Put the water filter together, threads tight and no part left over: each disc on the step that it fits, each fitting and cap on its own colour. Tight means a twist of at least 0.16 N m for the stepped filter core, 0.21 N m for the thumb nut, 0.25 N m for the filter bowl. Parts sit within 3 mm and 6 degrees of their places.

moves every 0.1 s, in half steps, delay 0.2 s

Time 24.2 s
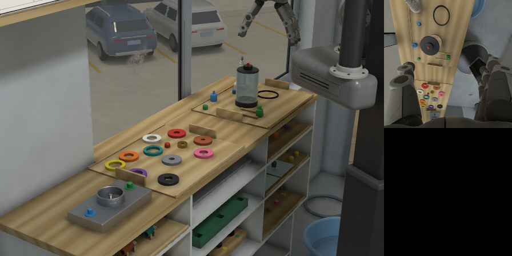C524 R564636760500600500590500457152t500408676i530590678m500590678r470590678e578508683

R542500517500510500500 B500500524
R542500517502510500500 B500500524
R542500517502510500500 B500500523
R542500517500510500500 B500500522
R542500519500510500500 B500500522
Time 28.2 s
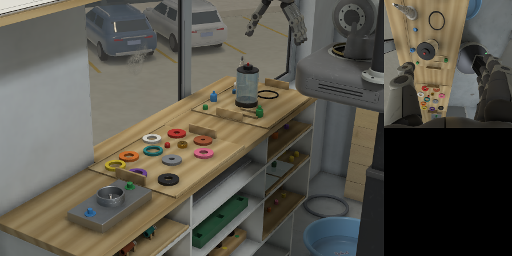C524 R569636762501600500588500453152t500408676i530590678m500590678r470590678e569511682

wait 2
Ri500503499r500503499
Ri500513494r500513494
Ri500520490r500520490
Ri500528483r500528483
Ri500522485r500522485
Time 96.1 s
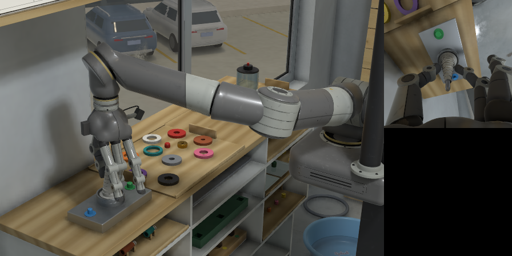C524 R452680590500600501558501419031t500471676i530601674m500526678r470603673e546633574

Ri500508493r500514489
hold
Rr500505496
Ri500505496r500502498
Rr500501499
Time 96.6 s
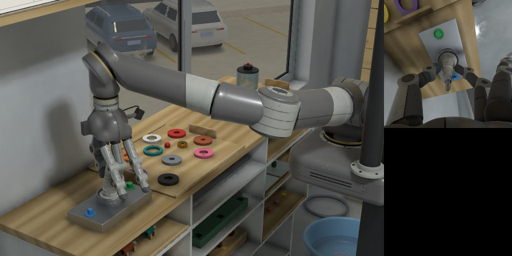C524 R452680590500600501558501419031t500471676i530620661m500526679r470622659e546633574

Ri500505496
Ri500502498r500503497
hold
Ri500501499
R500500500500488500500
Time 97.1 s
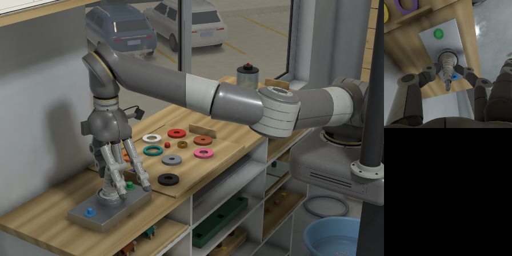C524 R452680590500600501558501419031t500471676i530624658m500526679r470622659e546633574

R500500500500464500500
R502498502500446500500
R502498502500442500500
R500498500500442500500
R498500500500440500500
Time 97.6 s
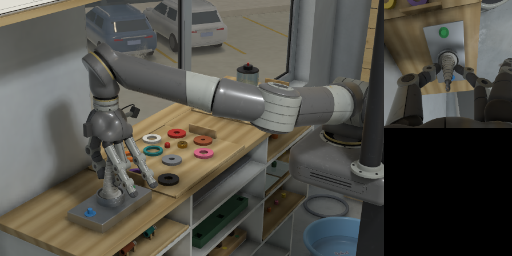C524 R452680590500600501576500436031t500471676i530623658m500526679r470622659e547629574

R500500500500440500500
R500498500500442500500
R500498500500442500500
R500500500500442500500
R502498500500442500500
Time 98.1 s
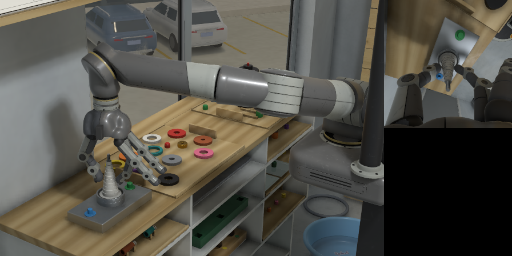C524 R452680590500600501599500489031t500471676i530623658m500526679r470622659e548621576

R502498500500442500500
R500500502500442500500
R500500500500442500500
R500498500500442500500
R500498500500442500500
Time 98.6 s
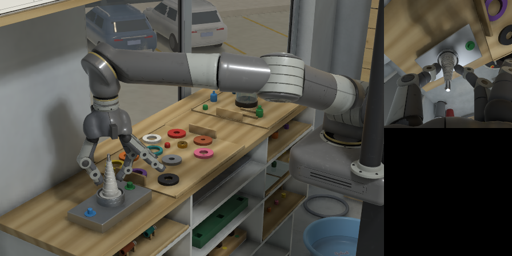C524 R452680591500600500589500545031t500471676i530623658m500526679r470622659e549614580

R500498502500440500500
R500500500500440500500
R500500500498442500500
R500500502500442500500
R502498502500442500500
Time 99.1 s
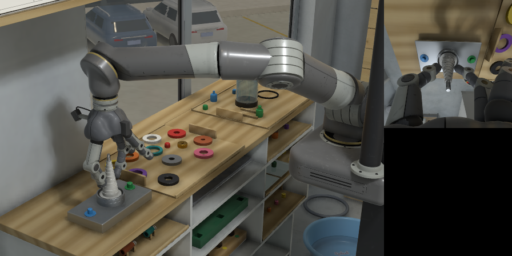C524 R451680591500600500544500590031t500471676i530623658m500526679r470622659e549605585

R502498500500442500500
R500500502500442500500
R500500500500442500500
R500500500500442500500
R500498500500442500500
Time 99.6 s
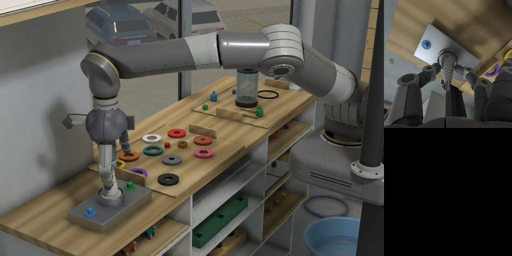C524 R451680591500600500494500600031t500471676i530623658m500526679r470622659e549601589

R500498502500442500500
R502498500500452500500
R500500502500476500500
R500500500
hold
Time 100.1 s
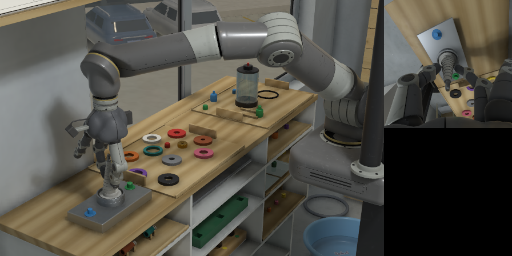C524 R450679591500600500443500582031t500471676i530623658m500526679r470622659e548597594

hold
hold
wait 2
Rt500506500i500501499m500494500r500503497
hold
Rt500506500m500494500
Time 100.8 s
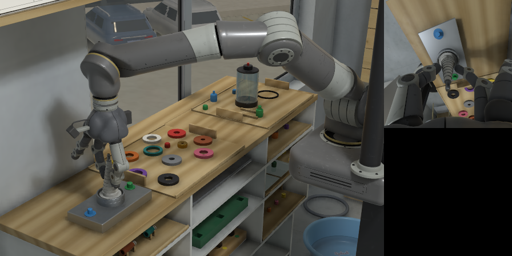C524 R450680590500600500441500581031t500471676i530623658m500526679r470622659e548596595

Rt500502499m500497499r500503497
Rt500504498i500501499m500493497r500502498
Rt500507497i500497502m500489495r500498501
Rt500508497i500493506m500487495r500494505
Ri500491507r500493506
Rt500508497i500493505r500494504
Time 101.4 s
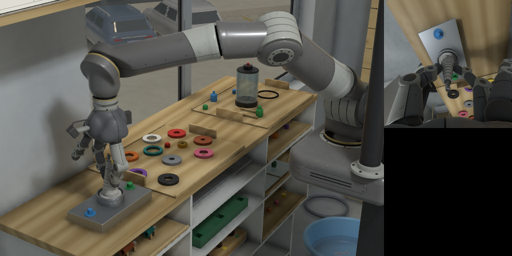C524 R450680591500600500441500581023t500475676i530621660m500522678r470620662e548596594

Ri500495504r500495503
Ri500495503r500495503
Ri500495503r500493504
Rr500492505
Ri500495503r500493504
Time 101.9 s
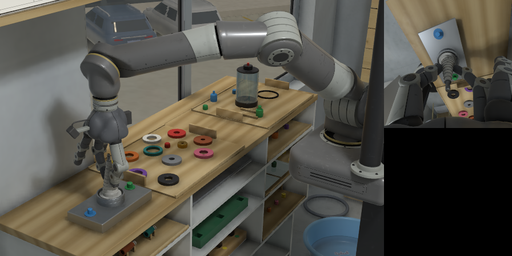C524 R450680590500600500441500581023t500476676i530610669m500522678r470609669e548596594

Ri500495503r500494503
hold
hold
Ri500498501r500497501
hold
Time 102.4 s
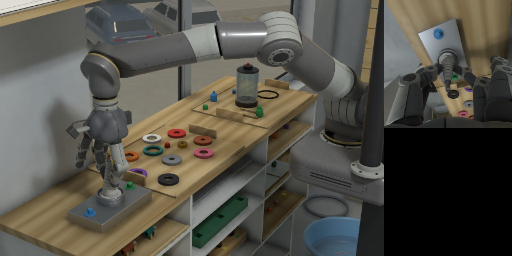C524 R450680590500600500441500581023t500476676i530602674m500522678r470599675e548596594

Rr500497501
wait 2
Ri500498500r500499500
hold
Ri500498501
Ri500496502
R500498500500514500500
R500498500500544500500
R500498500500564500500
R500500500500570500500
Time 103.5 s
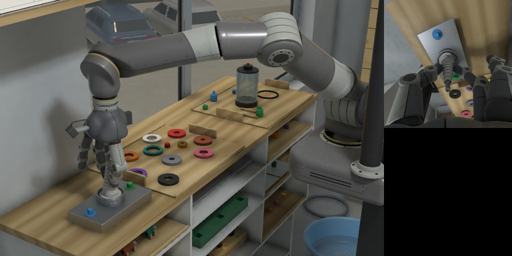C524 R450680591500600500455500589023t500475676i530595676m500522678r470594676e548597593

R500500500500570500500
R500498500500570500500
R500500500500570500500
R502500502500570500500
R502500502500570500500
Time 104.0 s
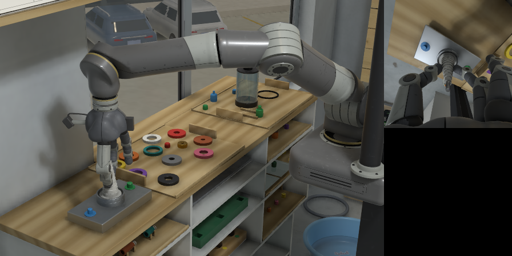C524 R451680591500600500515500599023t500476676i530595676m500522678r470594676e549601589

R500500500500570502500
R500500500500570502500
R500500500500570500500
R500500500500570500500
R500500500500570500500
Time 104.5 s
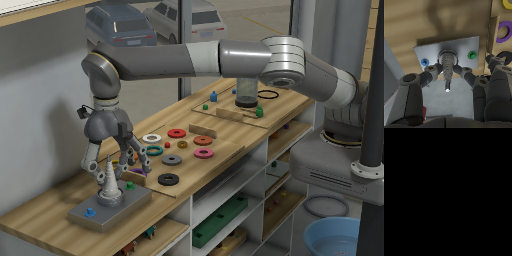C524 R452680591500600500579500561023t500475676i530595676m500521678r470594676e550608583

R500500500500570500500
R500500500500570500500
R500500500500570500500
R500500500500570500500
R500500500500556500500
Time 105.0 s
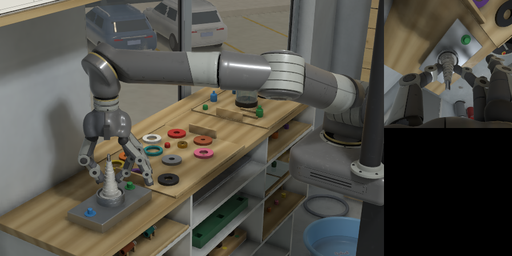C524 R452680590500600500600500504023t500476675i530595676m500522678r470594676e550613580

R500500500500526500500
hold
hold
R500500502500500500500t500504499m500493498e506464515
Rt500501500m500499500e506456519
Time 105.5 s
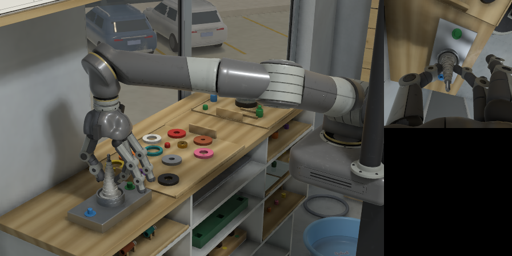C524 R452680590500600500596500472023t500476675i530595676m500522678r470594676e549617578

Rt500499500m500501500
R500500500t500497500m500503500
hold
hold
Ri500508496m500502500r500509496
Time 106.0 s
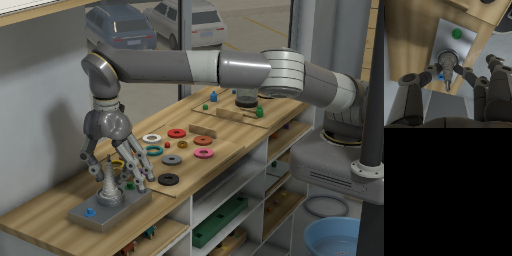C524 R452680590500600501596500472027t500473676i530595676m500524678r470594676e549612580

Ri500517491r500516491
Rt500499500i500520488r500521488
Ri500519487r500519487
Ri500513490r500515490
Ri500509492r500509493
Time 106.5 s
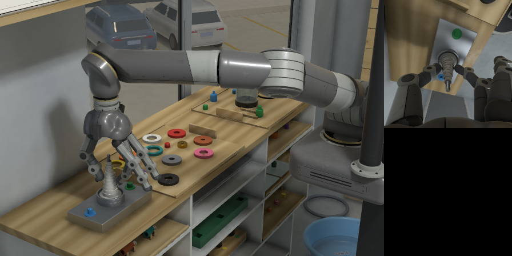C524 R452680590500600501596500472031t500472676i530612667m500526678r470612667e550612580

Ri500505495r500505496
Ri500503497r500502498
hold
hold
Ri500501500
hold
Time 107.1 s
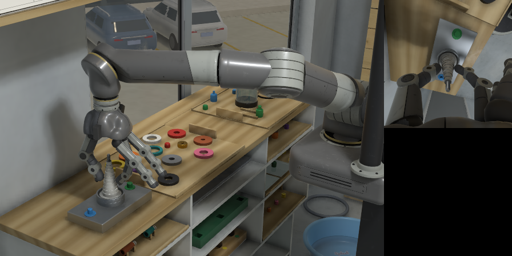C524 R452680590500600501596500472031t500472676i530624657m500526678r470624657e549612580

hold
R502498500500482500500
R502498500500462500500
R500498502500444500500
R500500502500426500500
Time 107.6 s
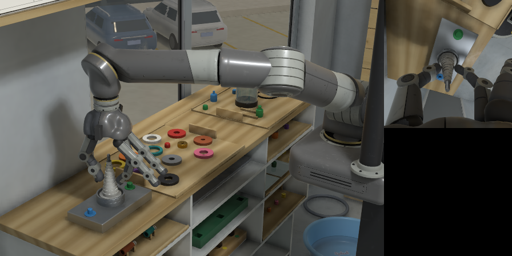C524 R452680590500600501598500481031t500472676i530625657m500526678r470624657e550611581

R500500500500412500500
R500498500500406500500
R500498502500402502500
R500500500500400502500
R500498500500402500500e497478527
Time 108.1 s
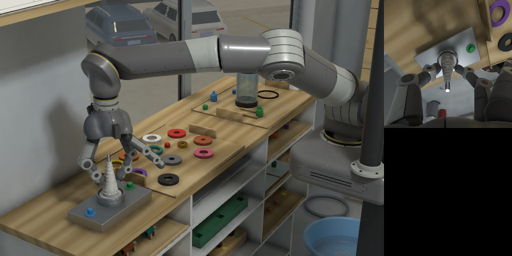C524 R452680591500600501582500557031t500471676i530625657m500526678r470624657e549603587

R500498500500402500500
R502500500500402500500
R502498500500402500500
R500498502500402500500
R500498500500400500500
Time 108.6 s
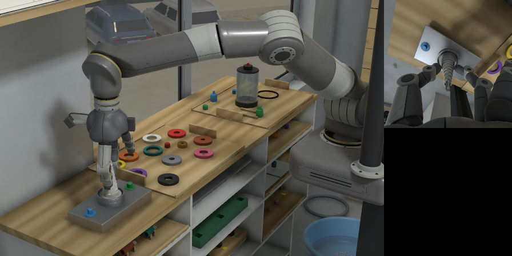C524 R451680591499600500489500599031t500471676i530625657m500526678r470624657e549594596

R500498500500400500500e495488525
R500500500500402500500
R500502500500402500500
R502498500500402500500
R500498500500402500500
